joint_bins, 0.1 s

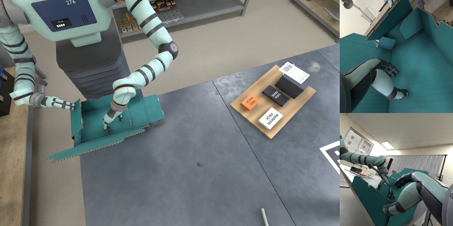R joints -8 18 -3 124 105 -57 -27, 366 -112 843, 20 78 -59, 64 35 68, 60, tips 13 4 105, 18 75 105, 4 76 105. L joints 46 34 -45 101 74 -74 14, 473 35 775, 0 0 -100, -44 90 0, 47, tips 12 -11 104, 18 -69 105, 4 -70 105. Torso joints 205. Base. Camera 867 176 1483, -46 14 -88, 31 95 -2

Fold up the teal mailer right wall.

128 128 128 128 128 128 128 191 128 128 128 128 128 128 128 128 128 128 128 128 128 128 128 128 101 128 128 128 128 128 128 128 128 128 128 128 128 128
